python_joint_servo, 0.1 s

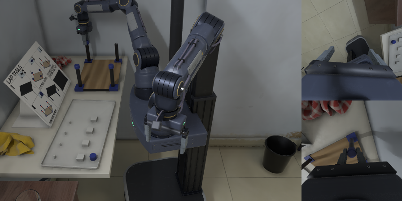R joints 76 36 49 62 -43 81 -2, 364 -649 154, 0 0 -100, -53 -85 0, 28. L joints 34 -29 -17 113 -21 80 2, 124 447 268, 0 0 -100, 78 -62 0, 110. Torso joints 505. Base. Camera 303 1082 918, -16 -79 -59, -98 20 0
right.servo_j([1.329, 0.631, 0.850, 1.075, -0.749, 1.415, -0.032])
right.gripper.move(0.028)
left.servo_j([0.602, -0.513, -0.297, 1.968, -0.366, 1.395, 0.031])
left.gripper.move(0.110)
torso.move(0.505)
base.move(0.000, 0.000, 0.000)

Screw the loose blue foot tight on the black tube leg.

right.servo_j([1.293, 0.608, 0.766, 1.075, -0.690, 1.395, 0.489])
right.gripper.move(0.019)
left.servo_j([0.602, -0.513, -0.296, 1.966, -0.365, 1.397, 0.031])
